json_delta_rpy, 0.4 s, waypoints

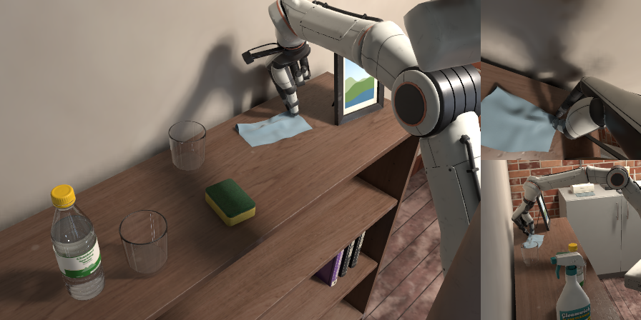R 723 253 978, -11 -33 -94, 94 26 -20, 0, tips 21 52 177, 22 81 180, 9 61 104, -14 58 89, -30 55 82. Camera -340 378 1631, 79 0 -62, 3 -100 3

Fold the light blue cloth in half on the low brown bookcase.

{"arm": {"position": {"x": -13.0, "y": -2.9, "z": 57.3}, "grip": 0.05, "thumb": {"thumb_x": -0.2, "thumb_y": -6.3, "thumb_z": -0.2}, "index": {"index_x": -0.9, "index_y": 5.6, "index_z": -1.9}, "middle": {"middle_x": 0.0, "middle_y": 0.6, "middle_z": 2.1}, "ring": {"ring_x": 0.1, "ring_y": -0.1, "ring_z": 4.9}, "little": {"little_x": 0.0, "little_y": 0.0, "little_z": 2.0}}}
